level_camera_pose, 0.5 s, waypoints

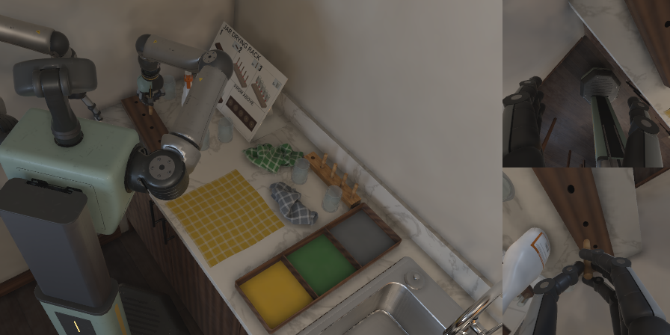R -278 1246 1360, -10 96 25, -98 -4 -21, 8, tips 0 -11 145, 23 -1 143, 0 14 147, -23 -1 143. L -511 1226 1246, 0 100 0, 97 0 -22, 126, tips 0 76 145, 23 -74 147, 0 -74 147, -23 -74 147. Base. Camera 2320, 6 76 64, 100 -8 0
R430812590490596525402496479008t500500500i500500500m500500500r500500500 L372807561500600500597500478126t500500500i500500500m500500500r500500500 B500500500

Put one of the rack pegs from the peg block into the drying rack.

R414817610486596525404494471000t500514493i500498499m500481491r500498499
